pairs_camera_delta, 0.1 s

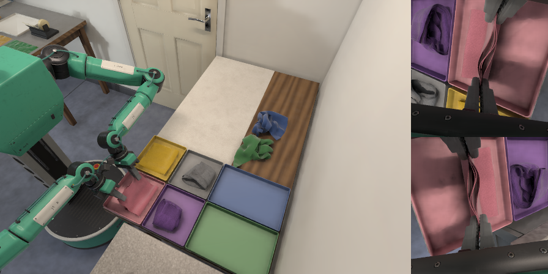R -342 250 997, 50 61 62, 79 -2 -61, 3. L -296 174 1053, 39 78 48, -79 1 62, 3. Base. Camera 1013, 0 -61 -79

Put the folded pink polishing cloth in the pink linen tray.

R: position x=-17 y=+5 z=+19 rotation rx=-1.5 ry=+2.7 rz=-2.1 grip=-3 | L: position x=-18 y=+4 z=+20 rotation rx=-1.5 ry=+2.7 rz=-2.1 grip=-2 | base forward=+0 left=+0 turn_left=+0.0
